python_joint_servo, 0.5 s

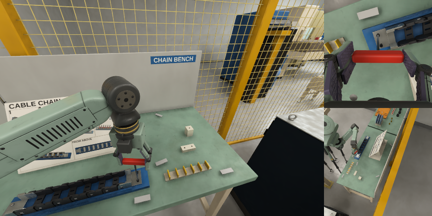R joints -67 106 54 132 53 103 -53, 503 -28 145, 0 0 -100, 39 92 0, 79. Torso joints 610. Base. Head -20 31. Camera 240 -31 502, 80 -29 -52, -34 -94 0
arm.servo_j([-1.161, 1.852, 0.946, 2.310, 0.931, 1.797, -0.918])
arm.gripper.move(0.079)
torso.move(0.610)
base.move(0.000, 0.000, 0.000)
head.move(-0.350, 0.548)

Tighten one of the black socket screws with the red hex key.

arm.servo_j([-1.155, 1.848, 0.945, 2.306, 0.931, 1.807, 0.185])
arm.gripper.move(0.070)
torso.move(0.609)
